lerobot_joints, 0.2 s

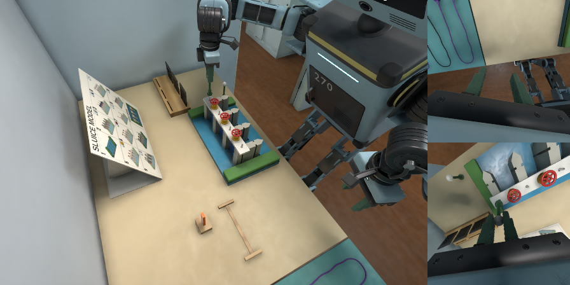R joints 119 52 -80 107 -84 102 71, 480 -265 237, 1 -1 -100, 27 96 0, 17. L joints 120 74 -77 130 103 -102 -145, 363 328 232, -1 0 -100, -39 -92 1, 48. Torso joints 421. Base. Camera 789 382 757, -28 -54 -79, -90 44 1
{"right_j1.pos": 119.5, "right_j2.pos": 52.0, "right_j3.pos": -79.6, "right_j4.pos": 107.1, "right_j5.pos": -83.8, "right_j6.pos": 102.4, "right_j7.pos": 71.4, "right_grip.pos": 16, "left_j1.pos": 119.6, "left_j2.pos": 74.1, "left_j3.pos": -77.3, "left_j4.pos": 129.9, "left_j5.pos": 102.6, "left_j6.pos": -102.4, "left_j7.pos": -145.3, "left_grip.pos": 44, "t1.pos": 420.5, "forward.pos": 0.0, "left.pos": 0.0, "turn_left.pos": 0.0}

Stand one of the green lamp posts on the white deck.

{"right_j1.pos": 119.2, "right_j2.pos": 52.0, "right_j3.pos": -79.6, "right_j4.pos": 107.3, "right_j5.pos": -84.0, "right_j6.pos": 102.2, "right_j7.pos": 71.6, "right_grip.pos": 0, "left_j1.pos": 119.6, "left_j2.pos": 74.1, "left_j3.pos": -77.3, "left_j4.pos": 129.9, "left_j5.pos": 102.6, "left_j6.pos": -102.4, "left_j7.pos": -145.4, "left_grip.pos": 44, "t1.pos": 420.5, "forward.pos": 0.1, "left.pos": 0.0, "turn_left.pos": 0.0}
